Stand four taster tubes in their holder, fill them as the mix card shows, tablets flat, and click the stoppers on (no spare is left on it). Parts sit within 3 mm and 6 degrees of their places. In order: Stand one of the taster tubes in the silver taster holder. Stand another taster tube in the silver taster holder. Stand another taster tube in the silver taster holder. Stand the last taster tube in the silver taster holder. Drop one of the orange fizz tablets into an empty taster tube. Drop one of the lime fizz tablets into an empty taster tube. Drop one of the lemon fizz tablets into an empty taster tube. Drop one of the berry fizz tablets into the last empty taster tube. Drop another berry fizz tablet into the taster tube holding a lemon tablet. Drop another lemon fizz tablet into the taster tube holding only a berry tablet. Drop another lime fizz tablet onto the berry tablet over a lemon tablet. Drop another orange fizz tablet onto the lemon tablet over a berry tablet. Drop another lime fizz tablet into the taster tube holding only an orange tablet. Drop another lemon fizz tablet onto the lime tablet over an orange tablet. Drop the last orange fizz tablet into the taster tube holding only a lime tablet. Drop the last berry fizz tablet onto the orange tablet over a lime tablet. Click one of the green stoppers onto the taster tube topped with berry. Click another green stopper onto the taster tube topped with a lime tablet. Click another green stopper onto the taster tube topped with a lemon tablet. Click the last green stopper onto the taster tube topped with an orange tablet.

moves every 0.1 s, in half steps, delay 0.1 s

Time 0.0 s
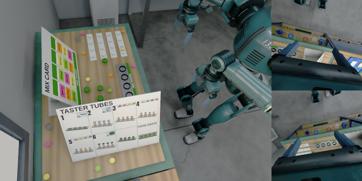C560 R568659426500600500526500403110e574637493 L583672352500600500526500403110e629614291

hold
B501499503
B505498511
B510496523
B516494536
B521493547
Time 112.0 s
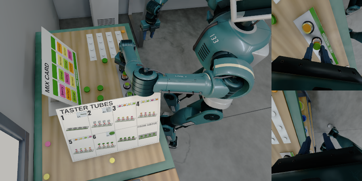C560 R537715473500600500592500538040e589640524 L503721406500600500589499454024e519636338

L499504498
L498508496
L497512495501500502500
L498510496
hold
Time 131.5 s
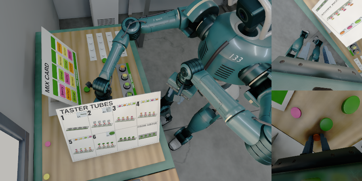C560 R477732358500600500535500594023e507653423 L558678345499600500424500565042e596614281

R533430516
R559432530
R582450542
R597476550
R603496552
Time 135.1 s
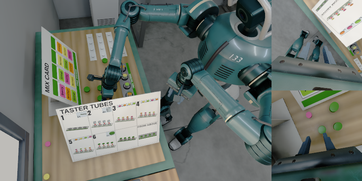C560 R471717362472596495483500598041e505642434 L558678345499600500424500565042e596615281

R420506473494468517500e500510481
R432514477495472515500e501510479
R450524484496480511500e501518479
R471524492498488506500e501520485
R489514496
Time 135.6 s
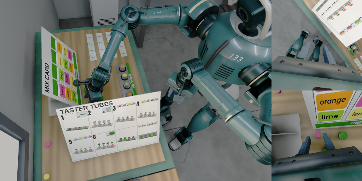C560 R454721356463592484460499592041e505646429 L558678345499600500424500565042e596614281

hold
hold
hold
hold
R500518500
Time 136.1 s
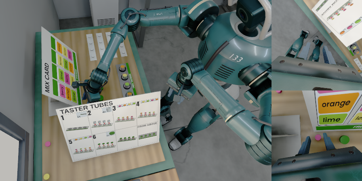C560 R454722356463591484459500591041e505646428 L558678345499600500424500565042e596614281

R502536501497500501500
R502544501
R501540503
R500530500
R500520500500500500477
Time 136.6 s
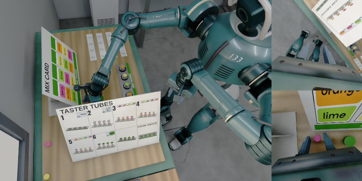C560 R454731356462591483459500591041e506651427 L558678345499600500424500565042e596614281

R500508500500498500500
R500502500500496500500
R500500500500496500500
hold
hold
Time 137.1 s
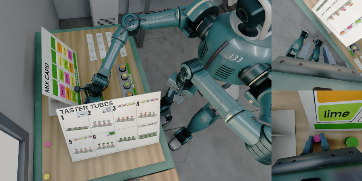C560 R454732356463591482457500590023e506652427 L558678345499600500424500565042e596615281

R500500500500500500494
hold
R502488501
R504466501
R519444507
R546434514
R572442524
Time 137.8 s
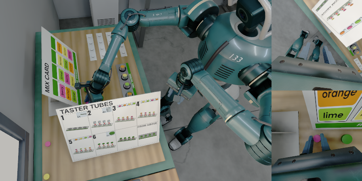C560 R458722358462591482457500590024e505646433 L558678345499600500424500565042e596615281

R592462529
R602482530e502474547
R606496532
R605502534
R607504534
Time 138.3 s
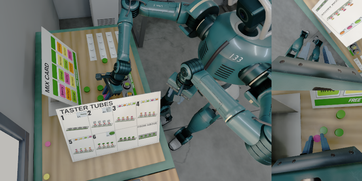C560 R484717366462591481457500590023e506640447 L558678345499600500424500565042e596614281

R605506534
R604508531503500499500e502502511
R590512526
R565516519
R538516514
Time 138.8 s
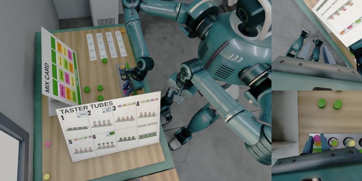C560 R508719374462591482457500590023e506642451 L558678345499600500424500565042e596615281

R517510506
R504502501
hold
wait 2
R500502500
R500506500498500499500
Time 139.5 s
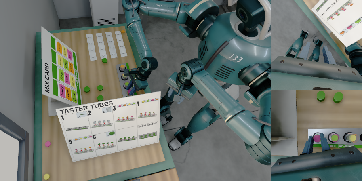C560 R510720375463591482457500590023e506643451 L558678345499600500424500565042e596615281

R502510501
R500512500
hold
hold
hold
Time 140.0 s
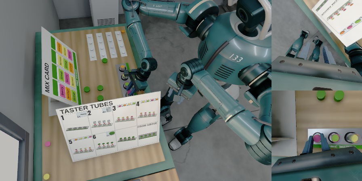C560 R510722375463591482457500590023e506644451 L558678345499600500424500565042e596615281

R500502500500500500514
R500502500500500500509
hold
hold
R494492500501498498518
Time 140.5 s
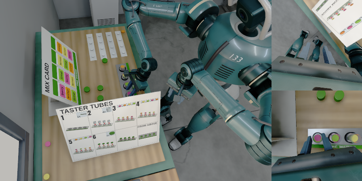C560 R510722375463591482457500590032e506644451 L558678345499600500424500565042e596615281

R484472498502496494500
R460462494506492489500
R429468491511486481500
R405480487516482474500e497470484
R397490484516480472500
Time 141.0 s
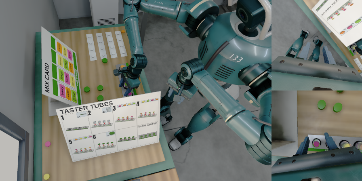C560 R496715373477596487449499586050e506638451 L558678345499600500424500565042e596614281

R400500483516480472500
R403510486518480474500
R415518488516482478500
R441530492512488485500
R467532497505494493500
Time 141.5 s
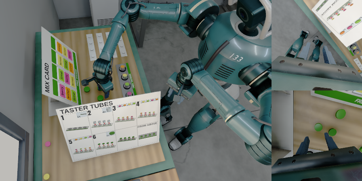C560 R473718369499600499436500577050e505641434 L558678345499600500424500565042e596614281

R485518501
hold
hold
R500500500502500501500
hold
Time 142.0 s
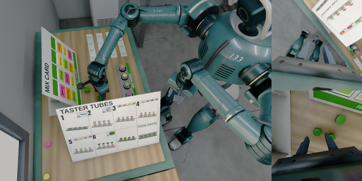C560 R471721369500600500435500576050e505643432 L558678345499600500424500565042e596614281

hold
R498518499
R498536499
R497546501
R497542501
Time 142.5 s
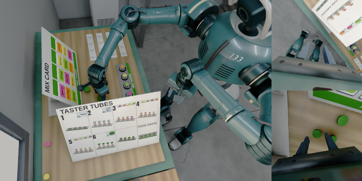C560 R471727369500600500435500576050e505646431 L558678345499600500424500565042e596614281

R500532500
R500520500500498500471
R500508500500496500500
R500502500500496500500
hold
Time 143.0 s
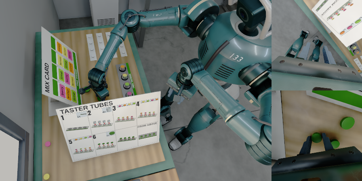C560 R471731369500600500433500575032e506649430 L558678345499600500424500565042e596614281

R500500500500498500500
hold
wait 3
R499500502
hold
hold
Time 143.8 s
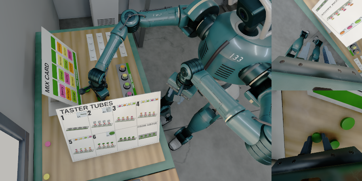C560 R471731369500600500433500574031e506649430 L558678345499600500424500565042e596614281

hold
R502480501
R506458502
R522436504
R545430506
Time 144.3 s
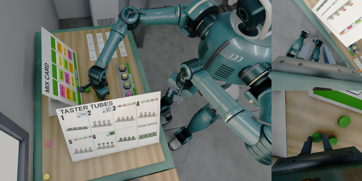C560 R473724370500600500433500574031e505645433 L558678345499600500424500565042e596614281

R568442507
R585462512e501464543 Le502500501
R597482514
R602494513
R600506513
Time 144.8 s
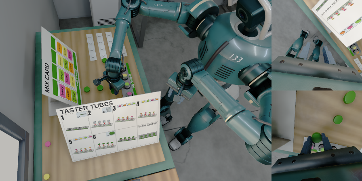C560 R495714373499600500433500574031e505637444 L558678345500600500424500565042e596614281

R591514514
R569520510
R544524507
R520518503
hold
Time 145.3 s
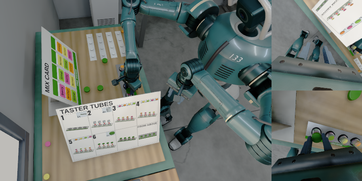C560 R510719375500600500433500574031e505639446 L558678345499600500424500565042e596614281

R500500500
hold
R500500500
R502504501
R504510499
R504514501
R500516500
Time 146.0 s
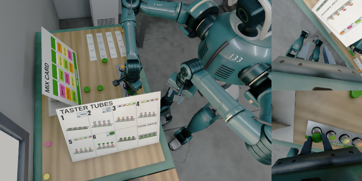C560 R511720375500600500433500574031e505639446 L558678345499600500424500565042e596614281

R500516500
R500514500
R500512500
R502516501
hold
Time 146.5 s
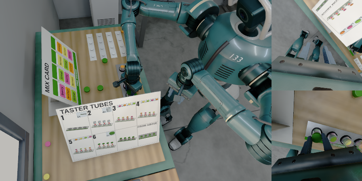C560 R511722375500600500433500574031e505640445 L558678345499600500424500565042e596614281

R501516503498500499500
hold
hold
hold
R500508500
R502502501502500501515
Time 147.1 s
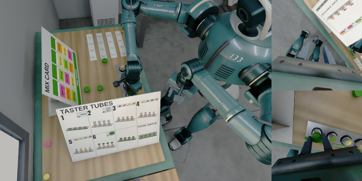C560 R511722375500600499433500574031e505640446 L558678345499600500424500565042e596614281

R502500501500500500510
hold
R500500500500500500500
R498496499500500500509
R497480501e500484500 Le501500498
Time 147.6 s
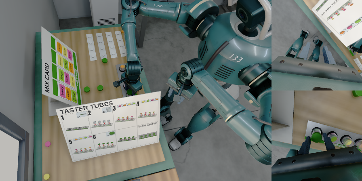C560 R511722376500600500433500574041e505640446 L558678345499600500424500565042e596614281

R491464501
R462464510
R430472517
R411484523
R406492526
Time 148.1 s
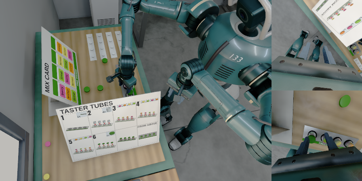C560 R498715378500600499433500574050e506637450 L558678345499600500424500565042e596614281

R404498525
R406502524
R409510522
R416518521
R440526514
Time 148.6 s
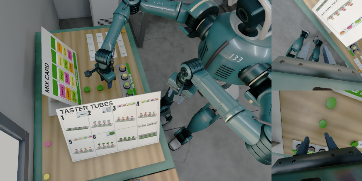C560 R474716384500600499433501574050e506639449 L558678345499600500424500565042e596614281

R465530509
R486520503
hold
hold
R500500500
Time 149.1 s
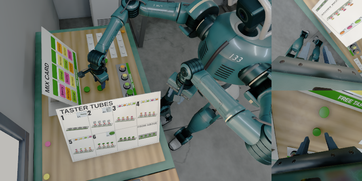C560 R470720385500600499433500574050e506642447 L558678345499600500424500565042e596614281

R498504499
R498520499
R499536497
R500542500
R499540502
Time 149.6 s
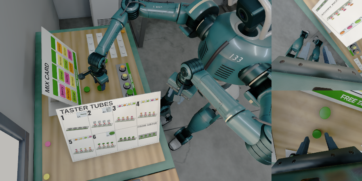C560 R469726385500600500433500574050e505645445 L558678345499600500424500565042e596614281

R500530500
R500520500502500501471
R500510500502498501500
R500504500500494500500
hold
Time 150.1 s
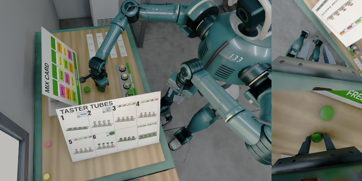C560 R469731385500600500431500573033e506647444 L558678345499600500424500565042e596614281

hold
hold
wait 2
R502480501e499482504
R506458500
R521438501
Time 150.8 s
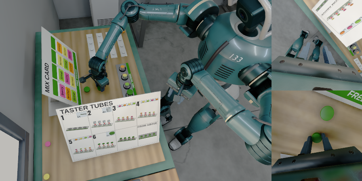C560 R469729385499600500431500572031e505644445 L558678345500600500424500565042e596615281

R541432504
R565442509501500498500
R583462511
R593482512
R595494513
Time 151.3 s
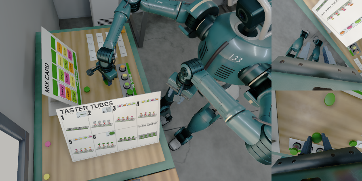C560 R485715387499600500431500572031e508637456 L558678345499600500424500565042e596614281

R593504512
R587512512e507496522
R567520509
R541522504
R520518503
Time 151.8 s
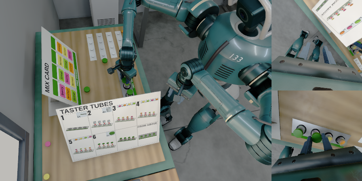C560 R506717390500600500431500572031e509637461 L558678345499600500424500565042e596614281

R506506500
hold
hold
R498504499
R499510497
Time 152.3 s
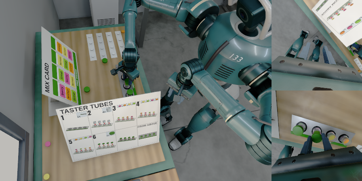C560 R507719391500600500431500572031e509638461 L558678345499600500424500565042e596614281

R499514497
R500516500
R500516500
R498516499
R498514499
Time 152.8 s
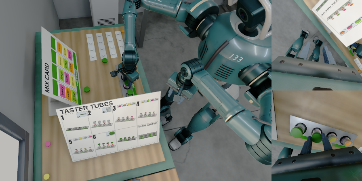C560 R507722390500600500431500572031e509639460 L558678345499600500424500565042e596614281

R500516500
hold
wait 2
R500508500
R500502500498500499515
R500500500498500499509
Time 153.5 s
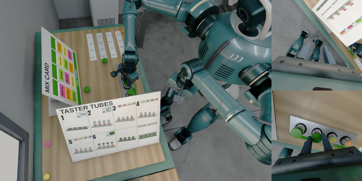C560 R507722390500600500431500572032e509639460 L558678345499600500424500565042e596614281

hold
hold
R500496500500500500510
R497480501
R488464498499504502500
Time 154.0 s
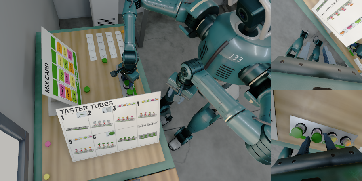C560 R507721390500600500431500572050e509639460 L558678345499600500424500565042e596614281

R458462493496512505500
R425472490495520507500
R402484488493524508500
R397494486492526510500e495496485
R395498485493528512500e493496478
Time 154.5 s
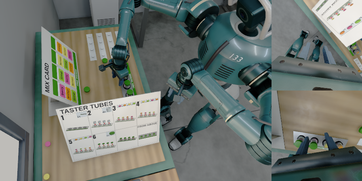C560 R488715387494600495444501583050e508637459 L558678345499600500424500565042e596614281

R397500486495528513500e491500471
R397500486495528513500e489508464
R397502486495528513500e489510460
R401508486495526513500e489514454
R409514486495524513500e490512450
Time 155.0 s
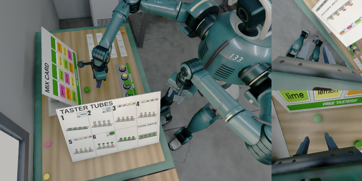C560 R461715383482598494467500594050e506639449 L558678345499600500424500565042e596614281

R431522490497518509500e495514460
R458524493497512508500e496516471
R482518498
R494508500501502503500
hold
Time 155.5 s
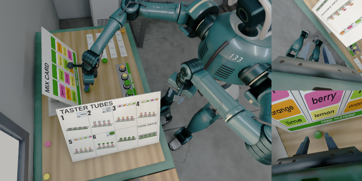C560 R450719381476597494476500597050e505642443 L558678345499600500424500565042e596614281

hold
R503522499
R503542499
R502550501
R500544500
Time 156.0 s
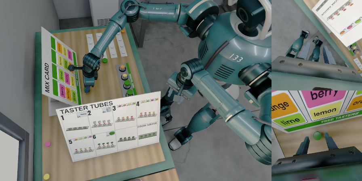C560 R451726381476597494476500597050e505645441 L558678345499600500424500565042e596614281

R500532500
R500520500500500500471
R500510500500496500500
R500504500500494500500
hold
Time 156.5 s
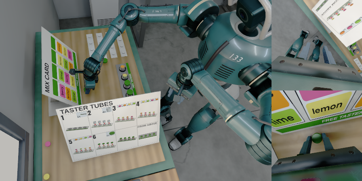C560 R451731381476597494474500597032e505648440 L558678345499600500424500565042e596614281

hold
hold
R502476501
R508452503
R528434512498500499500
R553432525
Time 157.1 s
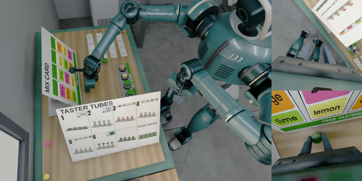C560 R452724382476597494474500597032e505643445 L558678345499600500424500565042e596614281

R574446535500500500500
R591468541
R599488544
R599498544e526490569
R601504545e528492563
